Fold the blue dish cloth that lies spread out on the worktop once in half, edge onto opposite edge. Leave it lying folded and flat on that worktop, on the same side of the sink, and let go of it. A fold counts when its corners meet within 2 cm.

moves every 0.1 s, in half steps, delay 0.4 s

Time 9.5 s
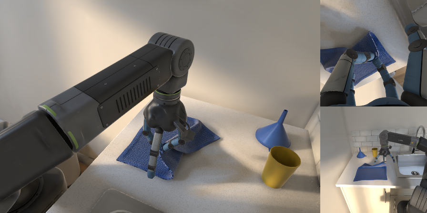C535 R506602349500600500404501529000t500491642i590500645m500507641r410500645e445559284

R468562504502506501500t500520486
R486540503500504500500t500513492i506500497m500480486r493500497
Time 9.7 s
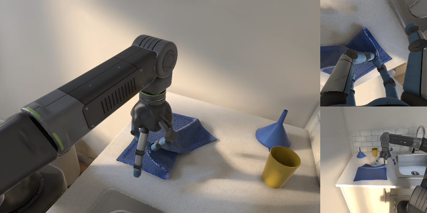C535 R498605351501600500405501531000t500491642i590500645m500507641r410500645e441559281

Rt500498500i517500491m500500499r483500491
Rt500487504i520500488m500515505r481500489
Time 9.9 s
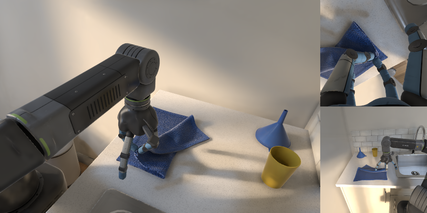C535 R490611353501600500406501533000t500491642i590500645m500507641r410500645e439560278

Rt500485505i516500489m500518506r485500490
Rt500487504i511500491m500517505r490500492
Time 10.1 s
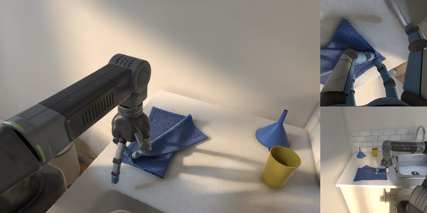C535 R487617353500600500406500535000t500491642i590500645m500507641r410500645e437562277

Rt500495501m500508502r493500494
Rm500502500
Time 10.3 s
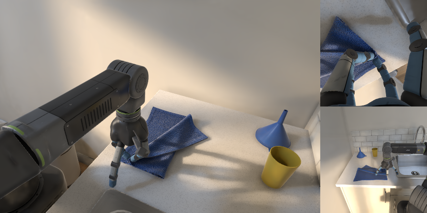C535 R486619353500600500407501536002t500490642i596500642m500507641r404500642e437562276

Rt500501500r498500498
Rm500499500
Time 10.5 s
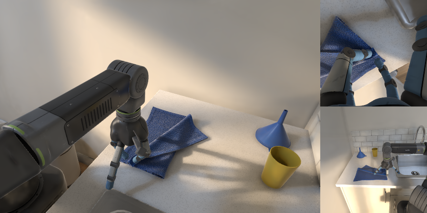C535 R486619353500600500407501536021t500480645i608500634m500517645r392500635e437562276

hold
hold
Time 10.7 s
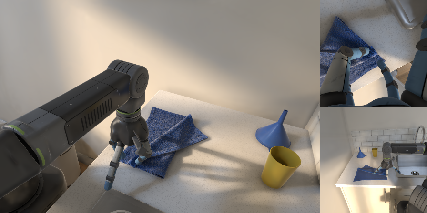C535 R486619353500600500407501536034t500475647i613500630m500525647r387500631e437562276

hold
R493488501t500497500m500503500
R490476504t500496500m500504500
